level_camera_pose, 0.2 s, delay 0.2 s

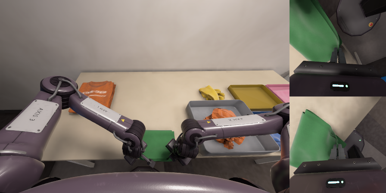R 154 642 121, -4 100 8, 66 8 -75, 4. L -37 642 123, 4 100 8, -65 9 -75, 3. Base. Head 0 50. Camera 678, 0 77 64, 100 0 0
R538661280496600508566508425004 L491661281504600508435509425003 B500500500 E500500

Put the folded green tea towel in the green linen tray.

R539661280497600507567507426001 L491661280504600507433507426000
